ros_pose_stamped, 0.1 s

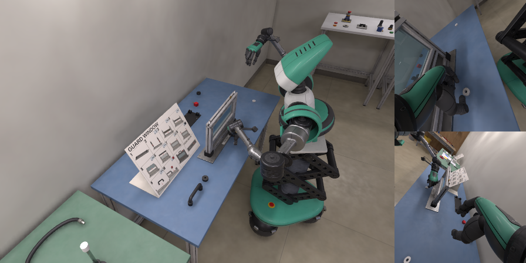R 366 -351 1073, 14 22 -97, 51 82 26, 42, tips 15 18 124, 24 75 126, 7 75 125, -10 41 66, -21 39 60. L 383 110 794, 0 -1 -100, -10 100 -1, 21, tips 16 -22 106, 17 -73 108, 6 -43 74, -10 -40 66, -21 -39 59. Base. Camera 330 1205 1791, 19 -73 -65, -97 -25 -1
right_pose: {position: {x: 0.3664, y: -0.3508, z: 1.0731}, orientation: {x: 0.271, y: 0.954, z: 0.124, w: 0.037}}
right_gripper: {position: 0.0419}
right_thumb: {thumb_x: 0.0154, thumb_y: 0.0183, thumb_z: 0.1242}
right_index: {index_x: 0.0239, index_y: 0.0753, index_z: 0.1257}
right_middle: {middle_x: 0.0066, middle_y: 0.0751, middle_z: 0.1252}
right_ring: {ring_x: -0.0096, ring_y: 0.0406, ring_z: 0.0661}
right_little: {little_x: -0.0214, little_y: 0.0387, little_z: 0.0598}
left_pose: {position: {x: 0.3830, y: 0.1101, z: 0.7939}, orientation: {x: -0.048, y: 0.999, z: -0.003, w: 0.001}}
left_gripper: {position: 0.0215}
left_thumb: {thumb_x: 0.0163, thumb_y: -0.0215, thumb_z: 0.1063}
left_index: {index_x: 0.0166, index_y: -0.0725, index_z: 0.1078}
left_middle: {middle_x: 0.0062, middle_y: -0.0435, middle_z: 0.0741}
left_ring: {ring_x: -0.0102, ring_y: -0.0404, ring_z: 0.0662}
left_little: {little_x: -0.0214, little_y: -0.0393, little_z: 0.0593}
base: {forward: 0.0000, left: 0.0000, turn_left: 0.000}

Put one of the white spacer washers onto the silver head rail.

right_pose: {position: {x: 0.3664, y: -0.3507, z: 1.0732}, orientation: {x: 0.271, y: 0.954, z: 0.124, w: 0.037}}
right_gripper: {position: 0.0415}
right_thumb: {thumb_x: 0.0155, thumb_y: 0.0179, thumb_z: 0.1243}
right_middle: {middle_x: 0.0066, middle_y: 0.0752, middle_z: 0.1252}
right_ring: {ring_x: -0.0096, ring_y: 0.0406, ring_z: 0.0662}
right_little: {little_x: -0.0212, little_y: 0.0386, little_z: 0.0598}
left_pose: {position: {x: 0.3839, y: 0.1093, z: 0.7766}, orientation: {x: -0.048, y: 0.999, z: 0.000, w: 0.000}}
left_gripper: {position: 0.0219}
left_thumb: {thumb_x: 0.0162, thumb_y: -0.0212, thumb_z: 0.1066}
left_index: {index_x: 0.0161, index_y: -0.0730, index_z: 0.1081}
left_middle: {middle_x: 0.0061, middle_y: -0.0435, middle_z: 0.0742}
left_little: {little_x: -0.0211, little_y: -0.0393, little_z: 0.0594}
base: {forward: 0.0000, left: -0.0001, turn_left: 0.000}
